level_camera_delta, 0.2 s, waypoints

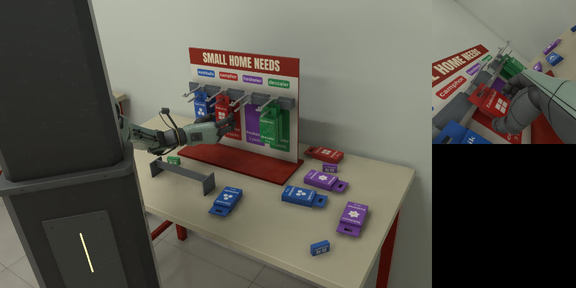R -28 597 1311, 58 0 82, 82 -1 -58, 52, tips 20 17 149, 31 89 150, 8 89 150, -13 52 67. Base. Camera 1522, -4 47 88, 100 9 0

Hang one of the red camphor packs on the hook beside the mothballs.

R500500500500500500499t499500500i499501500m501501500r500500500 B500500500
